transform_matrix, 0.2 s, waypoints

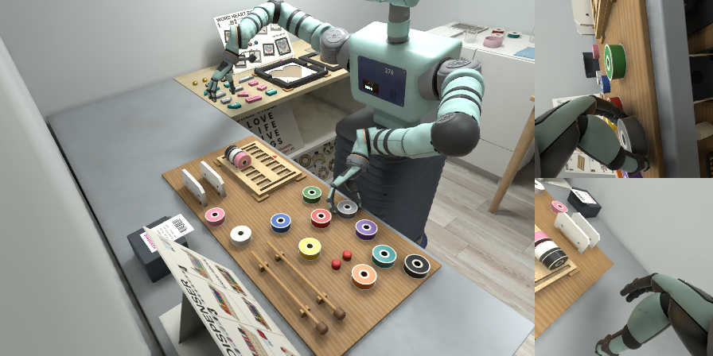R 492 -383 182, 0 0 -100, 100 0 0, 68, tips 13 -1 105, 20 80 105, 6 79 105. L 457 195 24, 30 64 -71, -91 42 -1, 55, tips 13 -5 105, 19 -73 106, 5 -73 106. Base. Camera 1026 654 704, -44 -65 -62, -80 59 -6
right matrix: 0.000 1.000 0.000 0.492 1.000 0.000 0.000 -0.383 0.000 0.000 -1.000 0.182; gripper: 0.068; thumb: 0.013 -0.001 0.105; index: 0.020 0.080 0.105; middle: 0.006 0.079 0.105
left matrix: -0.297 -0.906 0.303 0.457 -0.644 0.424 0.637 0.195 -0.705 -0.006 -0.709 0.024; gripper: 0.055; thumb: 0.013 -0.005 0.105; index: 0.019 -0.073 0.106; middle: 0.005 -0.073 0.106
base: 0.000 0.000 0.000

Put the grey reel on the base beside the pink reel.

right matrix: 0.000 1.000 -0.001 0.492 1.000 0.000 0.001 -0.383 0.001 -0.001 -1.000 0.182; middle: 0.006 0.080 0.105
left matrix: -0.298 -0.906 0.301 0.457 -0.644 0.424 0.637 0.195 -0.704 -0.004 -0.710 0.024; gripper: 0.037; thumb: 0.013 -0.018 0.104; index: 0.019 -0.068 0.106; middle: 0.005 -0.066 0.105
